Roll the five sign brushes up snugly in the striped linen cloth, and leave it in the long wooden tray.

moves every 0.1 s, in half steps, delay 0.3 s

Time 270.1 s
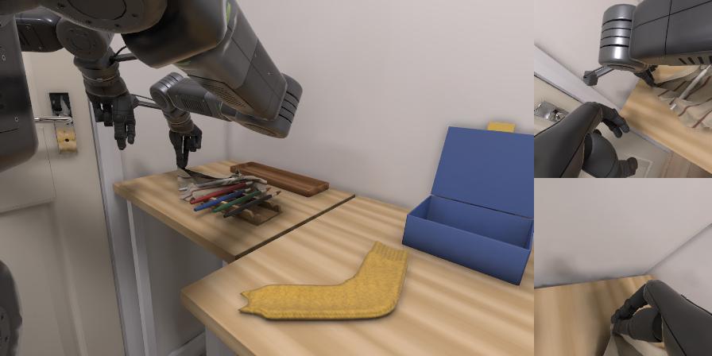C518 R441556456500600500502500600000t516540626i525548625m509552627r490543556l478542551e500509379 L426531405499600500526501403038t515480625i524427626m507427625r490460566l478461560e354482367

R466498505500488500500
R466498505500488500500
R465498504502488501500
R465500504502488501500
R466500505500488500500m497489495
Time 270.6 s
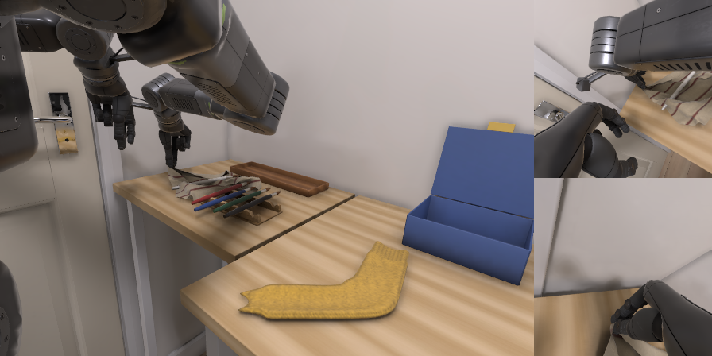C518 R433556458500600500491500600000t516540626i525548625m509552627r490543556l478542551e495508382 L426531405499600500526501403038t515480625i524427626m507427625r490460566l478461560e354482367

R470498502501490498500
R476498501501492498500
R483498501500494500500
R491498499
hold
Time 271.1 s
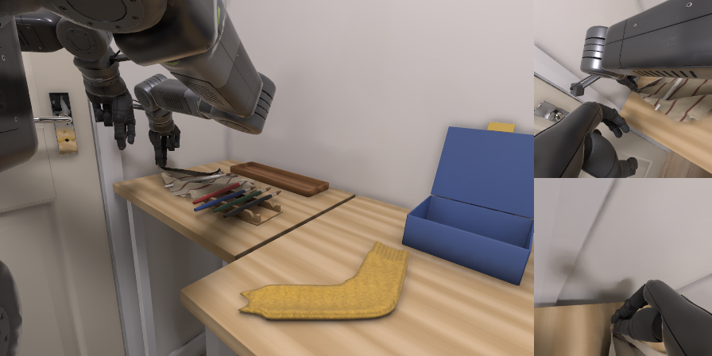C518 R425556460500600500482500598000t515540626i525548625m508552627r490543556l478542551e489508383 L426531405499600500526501403038t515480625i524427626m507427625r490460566l478461560e354482367

hold
hold
hold
hold
hold
